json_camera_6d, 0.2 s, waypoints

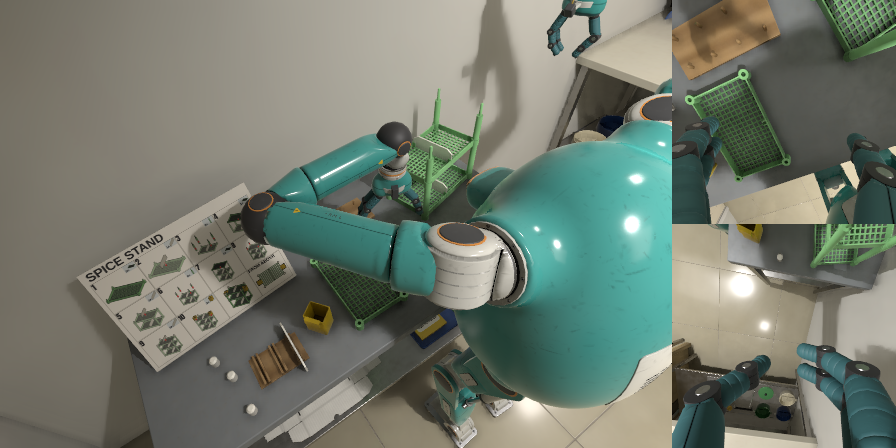R 593 -447 952, 12 64 76, -70 -48 52, 26, tips 0 -22 145, 12 21 146, -12 21 146. L 135 -26 932, 8 61 79, 99 -13 0, 126, tips 0 75 145, 12 -74 146, -12 -73 147. Base. Camera 883, -12 -64 -76
{"right": {"position": [0.593, -0.447, 0.952], "rotation": [-0.700, 0.595, -0.396, -0.704, -0.482, 0.521], "gripper": 0.026, "thumb": [0.000, -0.022, 0.145], "index": [0.012, 0.021, 0.146], "middle": [-0.012, 0.021, 0.146]}, "left": {"position": [0.135, -0.026, 0.932], "rotation": [-0.100, -0.783, 0.614, 0.992, -0.130, -0.003], "gripper": 0.126, "thumb": [0.000, 0.075, 0.145], "index": [0.012, -0.074, 0.146], "middle": [-0.012, -0.073, 0.147]}, "base": [0.000, 0.000, 0.000]}

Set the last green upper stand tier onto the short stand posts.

{"right": {"position": [0.593, -0.446, 0.953], "rotation": [-0.700, 0.596, -0.395, -0.704, -0.482, 0.522], "gripper": 0.026, "thumb": [0.000, -0.022, 0.145], "index": [0.012, 0.021, 0.147], "middle": [-0.012, 0.021, 0.146]}, "left": {"position": [0.109, 0.017, 0.939], "rotation": [-0.252, -0.742, 0.621, 0.963, -0.256, 0.085], "gripper": 0.126, "thumb": [0.000, 0.075, 0.145], "index": [0.012, -0.074, 0.147], "middle": [-0.012, -0.074, 0.146]}, "base": [0.000, 0.000, 0.000]}
